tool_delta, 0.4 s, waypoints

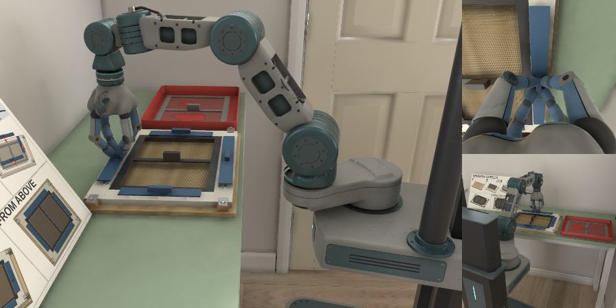R -265 452 1010, 0 100 0, -69 0 73, 16, tips 0 -17 156, 18 0 157, 0 18 157, -17 0 157. Base. Camera 487, 0 42 91, 100 -1 0

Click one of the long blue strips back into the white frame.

R495494497500500500485t500512494i478500487m500480488r520500488 B500500500
